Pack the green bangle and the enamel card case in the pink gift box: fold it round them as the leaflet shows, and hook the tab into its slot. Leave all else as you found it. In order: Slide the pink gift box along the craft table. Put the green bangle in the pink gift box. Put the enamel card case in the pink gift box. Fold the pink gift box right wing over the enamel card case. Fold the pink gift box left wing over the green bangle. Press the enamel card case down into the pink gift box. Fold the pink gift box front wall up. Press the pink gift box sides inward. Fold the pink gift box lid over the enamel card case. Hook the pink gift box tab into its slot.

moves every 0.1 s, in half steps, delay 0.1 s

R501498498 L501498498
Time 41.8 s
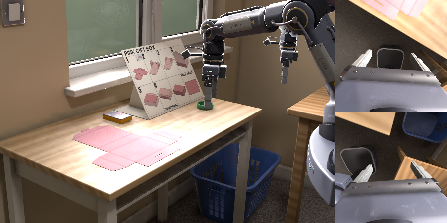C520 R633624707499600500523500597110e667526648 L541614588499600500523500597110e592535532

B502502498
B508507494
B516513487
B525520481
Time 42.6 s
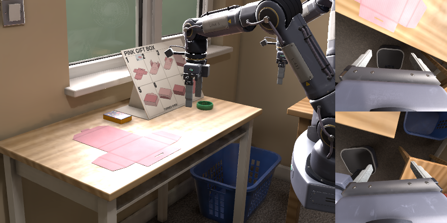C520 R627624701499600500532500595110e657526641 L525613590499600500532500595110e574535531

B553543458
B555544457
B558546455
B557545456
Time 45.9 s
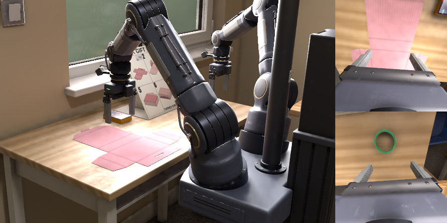C520 R561641705500600500559501580110e594541644 L466637607500600500560500580110e490540543

R450516527 L495526496
R459514522 L497520497
R476508512 L499512497
hold
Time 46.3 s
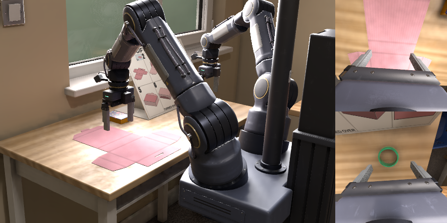C520 R551644711500600500559500580110e587548651 L464643606500600500560500580110e489542544

hold
hold
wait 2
R502496496
R502494496 L500498496
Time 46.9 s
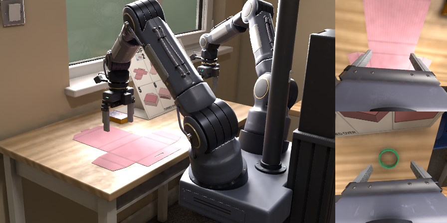C520 R551644711499600500559500580110e586548651 L464643606500600500559500580110e488543545

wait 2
L501498498
hold
R499504497500500500495 L503506499
R498512495 L503522497
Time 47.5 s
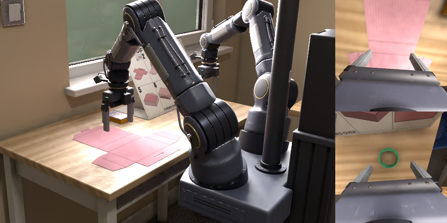C520 R551644711499600500559500580110e586548651 L464643606500600500559500580110e488543544

R496522494500500500488 L504538495
R493530495 L506550496
R493530495502500501495 L507550499
R493528495 L507544499
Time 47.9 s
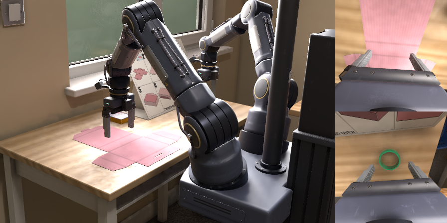C520 R550648710499600500559501580098e585550652 L465650606500600500559500580110e487545547

R496520494 L505530498
R498518495 L502518496
R501516498500500500497 L499508497
R503518499500500500507 L501506498
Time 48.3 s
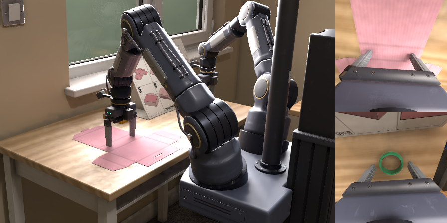C520 R549654710499600500559500580093e584552653 L466657606500600500559500580110e486548550

R503518499 L501508498
R502516496 L501508498
R502512496
hold
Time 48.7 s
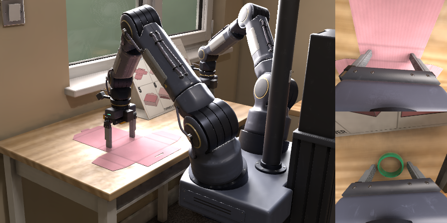C520 R550658710499600500559500580090e584553655 L466658606499600501559500580110e486548550

R501500498500500500503
hold
R499498497500500500495
hold
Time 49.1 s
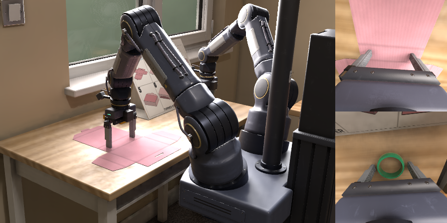C520 R550659709499600500559500581093e584554655 L466658606500600501559500580110e486548550

hold
hold
R498496499500500500497
L502504496
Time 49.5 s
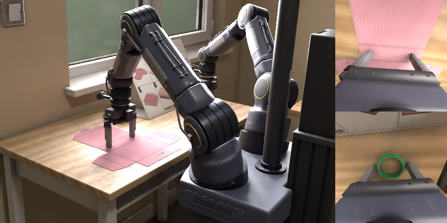C520 R550659709499600500559500580088e583554655 L466658606500600501559500580110e486548550

R499498497500500500497 L507504492
L517504485
R501496498502500501497 L527504476
R501496498 L532506474
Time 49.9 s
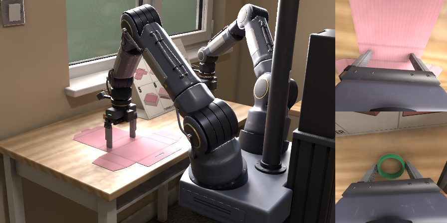C520 R549659709499600500559501580082e583554655 L467658605499600501559500580110e487547550

R501498498500500500497 L535506471
L539504468
R501498498500500500497 L542506465
L540506465
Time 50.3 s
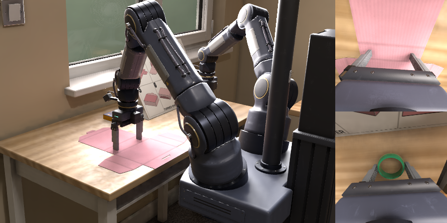C520 R549659710499600500559500580076e583554655 L474658601499600501559500580110e490544548

R499496497500500500497 L540506466
L540506466
R499498497500500500497 L536506469
R501498498 L533506472
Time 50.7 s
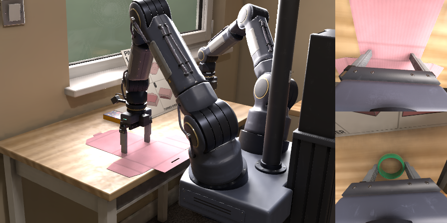C520 R549658709499600500559501580074e583554655 L481658595499600501559500580110e493540545

L530504473
L526504478
L515504484
hold
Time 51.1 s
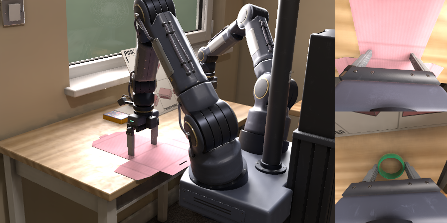C520 R549659709499600500559501580074e583554655 L487658590499600501560500580110e496537544

hold
R500484494 L505504493
R501470492 L508504490
R501456492 L508504490
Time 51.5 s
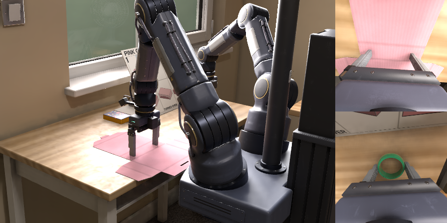C520 R549657709499600500559501580074e584554655 L488658590499600501559500580110e496537543

R501454492 L507502492
R501454492 L507492494
R501462487 L504482491500500500497
R497474475 L492470477
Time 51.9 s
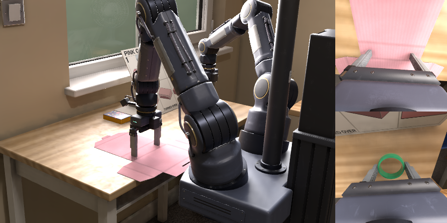C520 R550648708499600500559500580074e585549651 L489657589500600500559500580110e497536543

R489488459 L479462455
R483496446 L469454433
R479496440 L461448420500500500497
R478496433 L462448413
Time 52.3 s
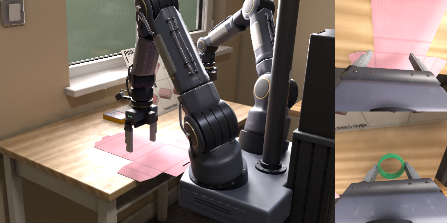C520 R547646699499600500559500581074e586544647 L484649579499600501559500580105e497532532

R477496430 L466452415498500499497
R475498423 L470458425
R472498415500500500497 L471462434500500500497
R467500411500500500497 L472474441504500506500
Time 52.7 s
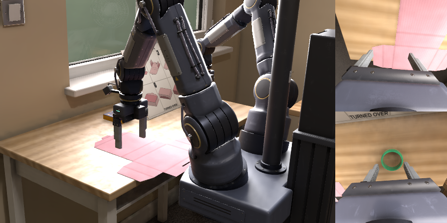C520 R542646685499600500559500580071e586539642 L478639563500600501560500580099e499527513

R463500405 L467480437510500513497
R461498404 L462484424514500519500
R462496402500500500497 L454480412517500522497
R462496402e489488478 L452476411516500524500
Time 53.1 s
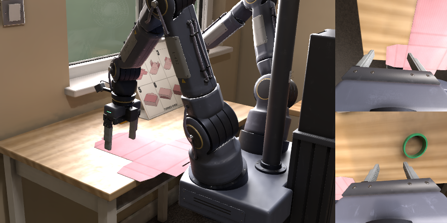C520 R534646666499600501559500580065e584535635 L470635549490599508560499580093e505524498

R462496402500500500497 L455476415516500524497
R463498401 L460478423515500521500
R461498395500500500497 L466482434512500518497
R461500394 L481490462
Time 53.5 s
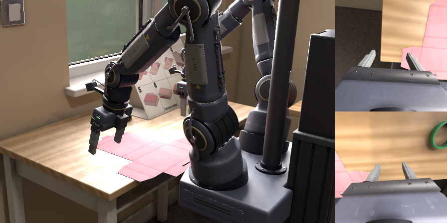C520 R526645645500600501560499580059e581532630 L461631532475595520560499580087e518525482

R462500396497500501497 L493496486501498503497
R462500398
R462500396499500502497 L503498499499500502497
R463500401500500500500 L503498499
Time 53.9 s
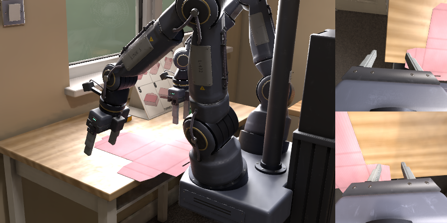C520 R518646624500600500560500580053e574531625 L459630529473594521559499580081e521525479

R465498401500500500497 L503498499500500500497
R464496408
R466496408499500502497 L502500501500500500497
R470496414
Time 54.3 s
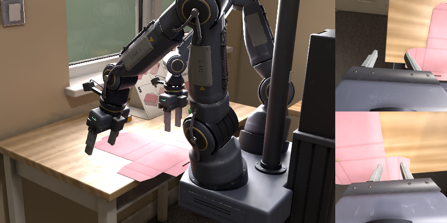C520 R511645605500600501560499580047e565530618 L459630529472594521560500580075e522525479

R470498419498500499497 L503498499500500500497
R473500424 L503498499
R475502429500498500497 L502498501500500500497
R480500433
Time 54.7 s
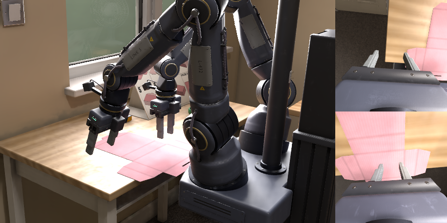C520 R505645588500600500560500580041e557531611 L459630528472594521560500580069e522525479

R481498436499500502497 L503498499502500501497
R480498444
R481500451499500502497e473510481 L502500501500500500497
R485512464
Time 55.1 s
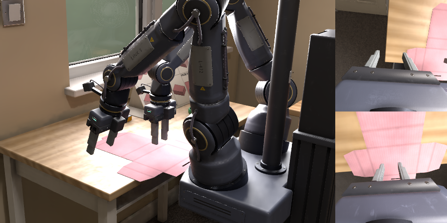C520 R500645576499600501560500580035e551533604 L460630528472594522560499580063e522525478

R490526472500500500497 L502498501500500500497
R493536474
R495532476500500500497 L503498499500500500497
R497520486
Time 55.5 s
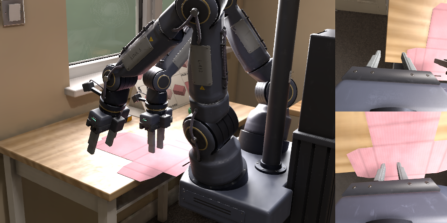C520 R498651569500600501559499580029e544536600 L459630528473594521560499580057e521525479

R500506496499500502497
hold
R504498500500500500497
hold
